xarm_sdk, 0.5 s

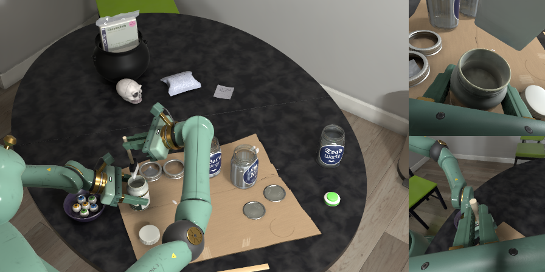R 580 82 276, -31 85 -43, 91 40 13, 8. L 606 81 55, 62 -66 -43, -73 -68 0, 63. Camera -164 -724 1354, 57 43 -70, 60 -80 -1
right.set_servo_cartesian([580.1, 82.4, 276.2, 162.8, -63.4, 129.3])
right.set_gripper_position(62)
left.set_servo_cartesian([606.0, 80.9, 55.1, -179.8, -64.4, -47.0])
left.set_gripper_position(485)

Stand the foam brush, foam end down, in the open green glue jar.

right.set_servo_cartesian([598.5, 81.6, 262.5, 178.7, -68.0, 106.9])
right.set_gripper_position(0)
left.set_servo_cartesian([606.2, 80.9, 54.5, -179.4, -64.4, -47.4])
left.set_gripper_position(439)
